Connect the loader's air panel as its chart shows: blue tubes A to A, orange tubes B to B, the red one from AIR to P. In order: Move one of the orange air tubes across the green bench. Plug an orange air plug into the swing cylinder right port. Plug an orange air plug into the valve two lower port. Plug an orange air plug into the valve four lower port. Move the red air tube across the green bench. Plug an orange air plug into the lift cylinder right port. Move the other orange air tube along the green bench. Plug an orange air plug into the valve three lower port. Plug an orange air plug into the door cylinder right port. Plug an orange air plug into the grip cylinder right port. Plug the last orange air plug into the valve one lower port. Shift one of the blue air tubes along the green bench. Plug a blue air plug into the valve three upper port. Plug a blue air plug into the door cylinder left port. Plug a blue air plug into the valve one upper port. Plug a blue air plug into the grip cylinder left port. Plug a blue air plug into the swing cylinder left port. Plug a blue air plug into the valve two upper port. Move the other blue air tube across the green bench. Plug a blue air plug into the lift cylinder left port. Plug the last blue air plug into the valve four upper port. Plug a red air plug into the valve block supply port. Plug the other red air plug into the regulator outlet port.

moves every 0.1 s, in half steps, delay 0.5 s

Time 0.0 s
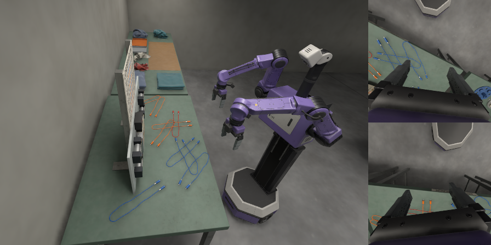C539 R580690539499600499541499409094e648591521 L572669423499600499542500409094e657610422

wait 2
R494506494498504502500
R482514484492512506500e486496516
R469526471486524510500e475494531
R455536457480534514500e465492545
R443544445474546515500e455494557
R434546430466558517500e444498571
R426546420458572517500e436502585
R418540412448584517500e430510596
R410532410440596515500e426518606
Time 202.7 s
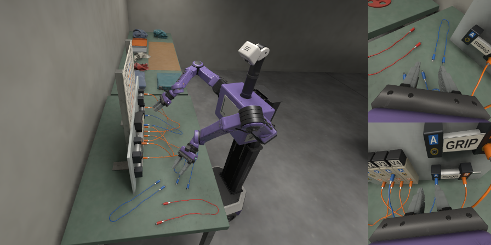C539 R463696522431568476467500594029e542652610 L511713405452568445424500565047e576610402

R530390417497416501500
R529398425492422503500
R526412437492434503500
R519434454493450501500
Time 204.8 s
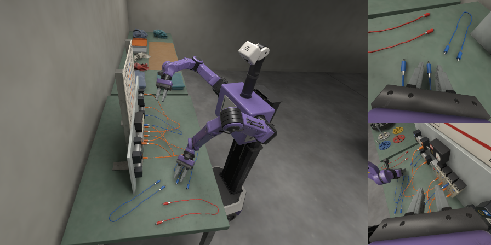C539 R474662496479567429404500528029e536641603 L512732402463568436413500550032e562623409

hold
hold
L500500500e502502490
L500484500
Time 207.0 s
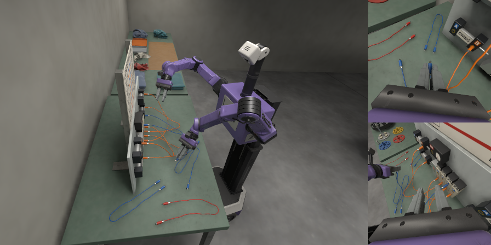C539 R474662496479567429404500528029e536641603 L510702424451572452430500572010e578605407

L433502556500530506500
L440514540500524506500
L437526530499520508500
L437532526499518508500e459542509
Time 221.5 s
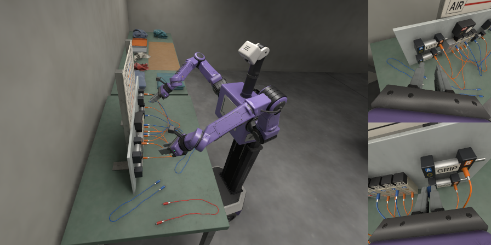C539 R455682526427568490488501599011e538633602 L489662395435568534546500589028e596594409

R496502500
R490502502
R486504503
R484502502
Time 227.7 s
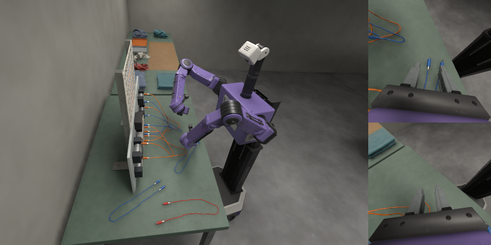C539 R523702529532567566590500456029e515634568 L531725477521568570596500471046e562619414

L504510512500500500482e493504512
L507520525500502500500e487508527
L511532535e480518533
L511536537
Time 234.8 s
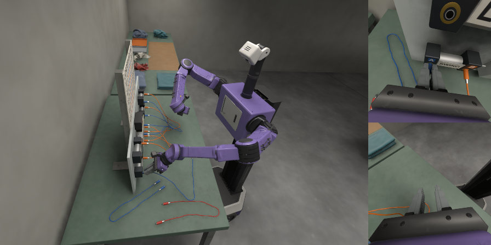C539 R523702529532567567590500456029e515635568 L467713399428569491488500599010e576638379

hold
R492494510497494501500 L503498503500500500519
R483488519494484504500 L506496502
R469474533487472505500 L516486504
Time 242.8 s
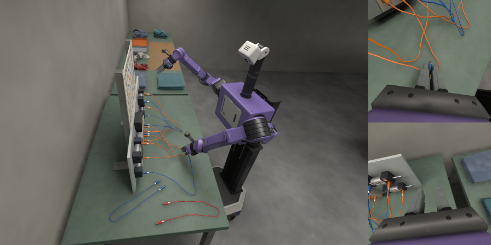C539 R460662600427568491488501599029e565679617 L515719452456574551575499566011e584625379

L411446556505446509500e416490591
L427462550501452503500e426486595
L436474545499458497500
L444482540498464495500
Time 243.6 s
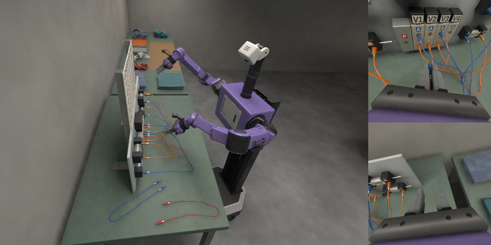C539 R460662600427568491488501599029e565679616 L486698468426566517522500598011e564634394

L425528508500474500500e464540570
L432536502500482500500
L447536497
L469524496
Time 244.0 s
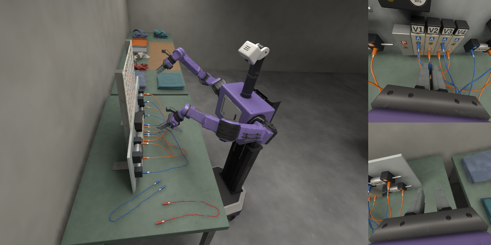C539 R460662600427568491488501599029e565679616 L478696473427568502503500600011e557632408

hold
L496504498
hold
hold
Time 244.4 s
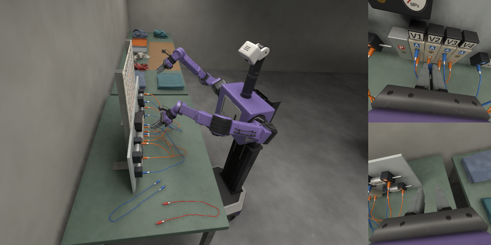C539 R460662600427568491488501599029e565679616 L466701475428569491488500599011e552638418

hold
L490500498
L479500498
L474498495
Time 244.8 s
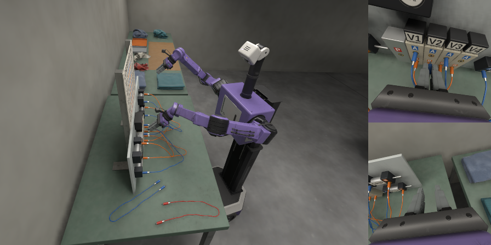C539 R460662600427568491488501599029e565679616 L464703475428568491487500599011e552639419

L476498496
L476498496
L476498496
L474498495
L470498494501500503500e496516505
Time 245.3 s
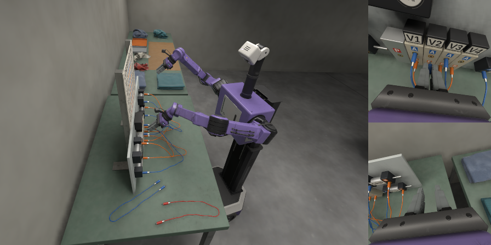C539 R460662600427568491488501599029e565679616 L462703474428568490487500599011e551640420

L474500495
R496502500500500500500 L480500496
L494498498
L503498499
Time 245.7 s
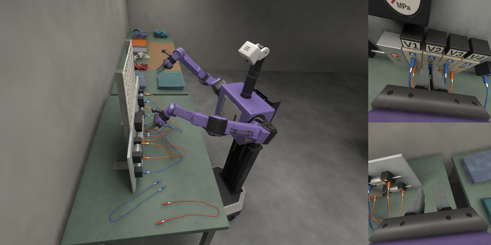C539 R460662600427568491488501599029e565679616 L458703474428569491487500599011e551642422

L504498500
R498502499
hold
hold
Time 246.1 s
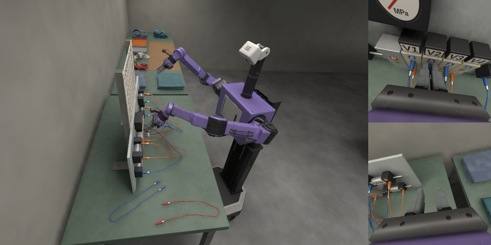C539 R461662600427568491488501599029e565679616 L457703474429569491487500599011e550643422

hold
L504498502500500500518
hold
hold
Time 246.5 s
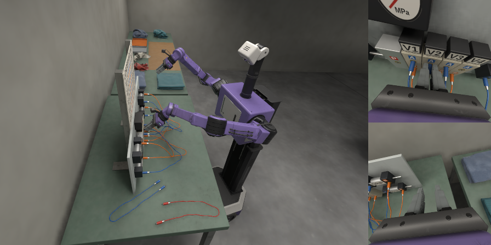C539 R459662600427568491488501599029e565679616 L457703474427568491487500599011e551642421

hold
L501498498
L511486500
L525472502
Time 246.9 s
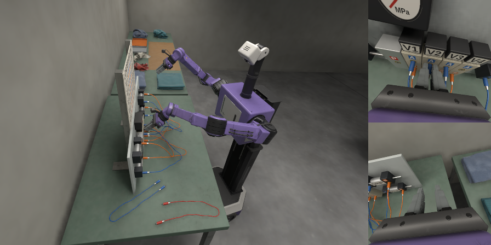C539 R460662600427568491488501599029e565679616 L457703474427568491487500599029e551642421

L542456504e514466478
L555448504e518460473
L560448492
L559446473500498500500
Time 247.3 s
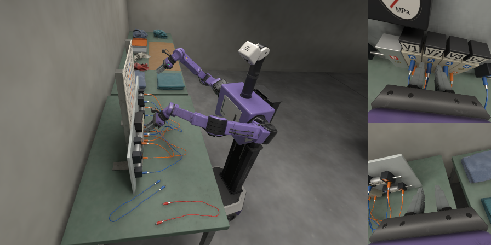C539 R460662600427568491488501599029e565679616 L458702474427568491487500599029e551641421

L562440439499494497500
L566432410500492496500e556446417
L569424388500490496500e571450402
L570422375500490496500e583458396
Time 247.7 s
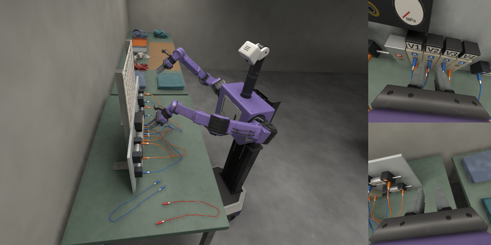C539 R460662600427568491488501599029e565679616 L464696475427568491487500599029e554635416

L566426369502488496500e589466396
L560434362500488496500e594478401
L552450355500488496500e596496401
L545468345500490496500e597514404
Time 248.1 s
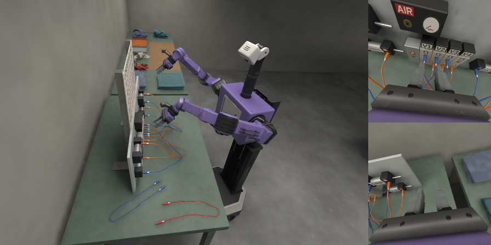C539 R460662601427568491488501599029e565679616 L475686465428568489485500599029e562626404

L537486340501490498500e596530410
L531500337501492498500e596540417
L525512337500492500500e589550427
L517522340498492499500e580554438
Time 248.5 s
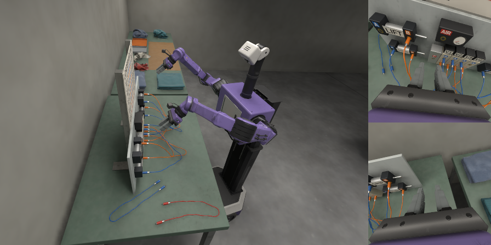C539 R460662600427568491488501599029e565679616 L485674443430570485479500598029e577622387

L503540347497490501500e562560450
L489560355498490504500e543558464
L476580366498490504500e527556472
L467596376498492506500
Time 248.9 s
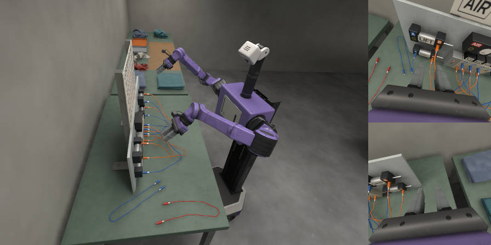C539 R460662600427568491488501599029e565679616 L491671418431570482474499597029e593628372

L460604383497492507500
L451606389497494507500
L437606398497494507500
L420606406497494507500
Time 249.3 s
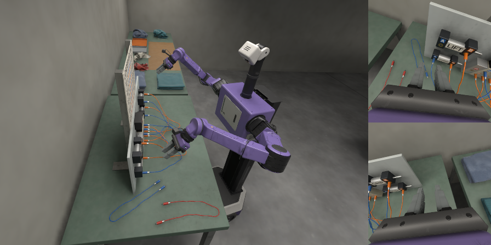C539 R460662600427568491488501599029e565679616 L491678393431569478470500595029e601637365

L402602422497494507500e410542529
L389596438498494506500e393550544
L387586455498496506500e388558555
L394576464498496506500
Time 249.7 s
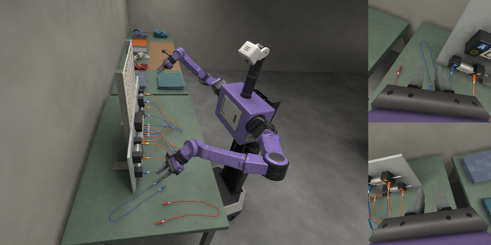C539 R460662600427568491488501599029e565679616 L484695374430567475466500594029e599644364

L411560474
L433542483
L458524491
hold
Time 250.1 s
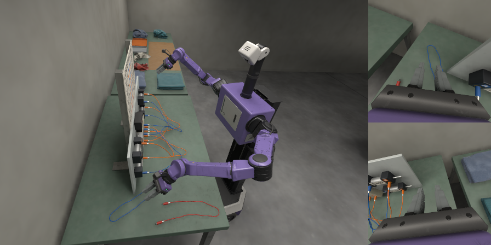C539 R460662600427568491488500599029e565679616 L468711361430565471462500593029e583652370

hold
hold
hold
hold
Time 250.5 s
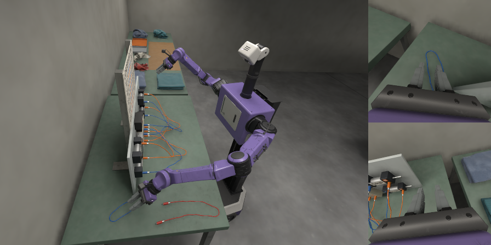C539 R460662600427568491488500599029e565679616 L454722356429564470461500592029e570659379

hold
L499514502500496500496
L500528500500492500500
L497544501500490500500
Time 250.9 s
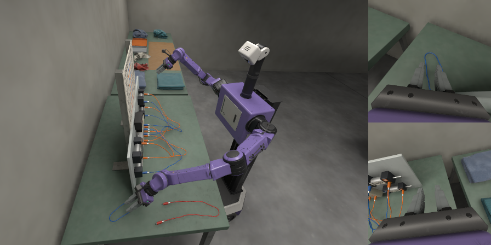C539 R460662600427568491488501599029e565679616 L452722356428563470461500592029e569660380

L498550499499490502500
L498548499499492502500
L501542498
hold
L500514500500498500500
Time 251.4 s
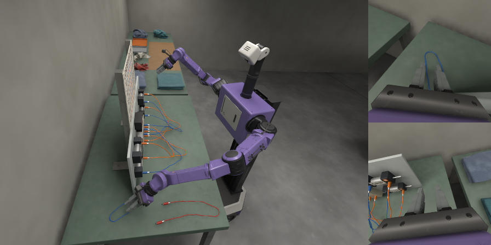C539 R460662600427568491488501599029e565679616 L452726356430563468458500591025e568662382

L500504500
hold
hold
L500502500501500498476
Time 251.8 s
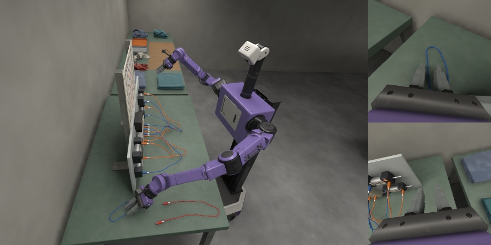C539 R460662600427568491488501599029e565679616 L452733356430563465455500589025e566665385

hold
hold
hold
hold
